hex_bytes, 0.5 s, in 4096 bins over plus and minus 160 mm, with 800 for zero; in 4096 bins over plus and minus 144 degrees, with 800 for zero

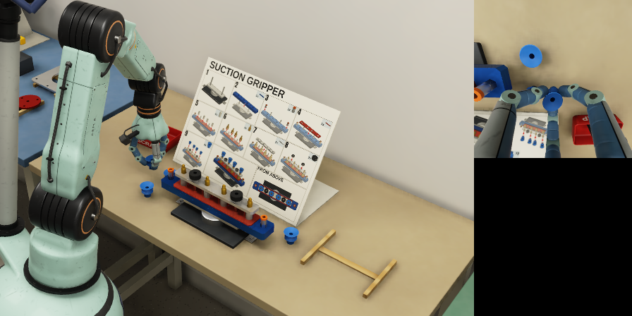R -202 1057 1473, 0 100 0, -39 0 92, 20, tips 0 -17 146, 16 10 145, -16 9 145. Base. Camera 1966, 1 58 82, 100 -2 0

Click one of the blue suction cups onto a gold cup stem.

6C44933E8800800800F7280080080081480780B80E800806800800800
